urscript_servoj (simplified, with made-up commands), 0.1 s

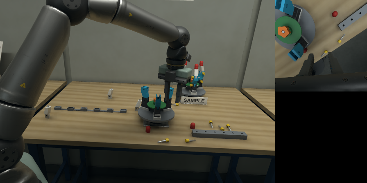R joints -12 30 -27 84 14 70 -30, 596 -66 161, 0 0 -100, 23 -97 0, 34. Torso joints 462. Base. Camera 19 -498 465, 63 68 -37, 74 -67 3
servoj([-0.2068, 0.5244, -0.4738, 1.4575, 0.2460, 1.2186, -0.5318])
rq_move(177)
set_torso([0.462])
set_base([0.000, 0.000, 0.0000])

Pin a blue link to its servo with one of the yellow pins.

servoj([-0.1683, 0.5963, -0.5340, 1.4806, 0.3183, 1.1515, -0.2967])
